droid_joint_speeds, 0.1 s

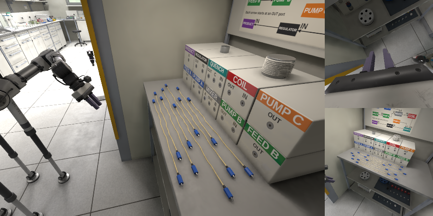R joints -76 106 77 125 -84 -73 -57, 725 67 22, 53 1 -85, 2 -100 0, 24. Torso joints 504. Base. Camera 1103 -575 454, -5 82 -56, 100 6 0

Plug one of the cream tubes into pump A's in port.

[0.00, 0.02, -0.05, -0.01, -0.04, -0.03, 0.01, 0.78, 0.000, 0.000, 0.000, 0.00]
